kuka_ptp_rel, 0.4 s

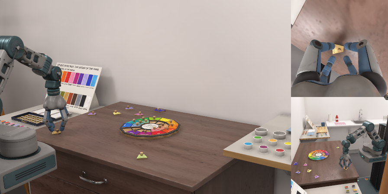R joints -99 91 31 98 0 51 100, 440 222 886, 0 0 -100, -3 -100 0, 44, tips 0 -32 158, 32 0 158, 0 32 158, -32 0 157. Torso joints 586. Base. Camera -853 -1314 1508, 77 59 -25, 60 -80 -5

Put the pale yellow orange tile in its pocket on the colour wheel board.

PTP_REL {A1 0.23, A2 -0.23, A3 1.29, A4 0.34, A5 0.00, A6 -1.61, A7 0.00}
GRIP(9.4)
SET_thumb({thumb_x 0.0, thumb_y 10.9, thumb_z 0.1})
SET_index({index_x -8.6, index_y 0.0, index_z -0.3})
SET_middle({middle_x 0.0, middle_y -9.7, middle_z -0.3})
SET_ring({ring_x 8.6, ring_y 0.0, ring_z -0.3})
